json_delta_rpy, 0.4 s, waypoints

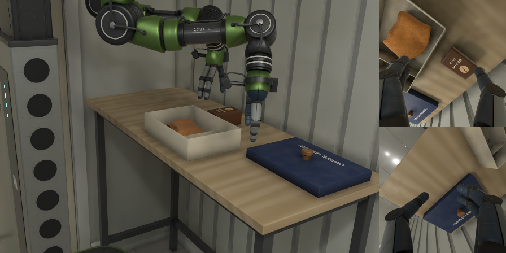R 304 -476 137, 10 14 -98, 60 78 17, 55, tips 0 -36 146, 12 35 146, -12 36 146. L 439 -117 124, -6 -4 -100, 87 48 -7, 126, tips 0 73 145, 12 -72 147, -12 -72 146. Base. Camera -376 -1239 497, 51 79 -34, 85 -53 3

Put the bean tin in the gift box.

{"right": {"position": {"x": 0.1, "y": -0.1, "z": -0.2}, "index": {"index_x": 0.0, "index_y": 0.3, "index_z": -0.2}, "middle": {"middle_x": 0.0, "middle_y": 0.1, "middle_z": -0.1}}, "left": {"position": {"x": 47.1, "y": 1.4, "z": -15.4}, "rotation": {"roll": 1.8, "pitch": -3.5, "yaw": -24.4}, "thumb": {"thumb_x": 0.0, "thumb_y": 0.3, "thumb_z": -0.1}, "index": {"index_x": 0.0, "index_y": -0.4, "index_z": -0.1}, "middle": {"middle_x": 0.0, "middle_y": -0.5, "middle_z": 0.7}}, "base": {"forward": 0.0, "left": 0.2, "turn_left": 0.0}}
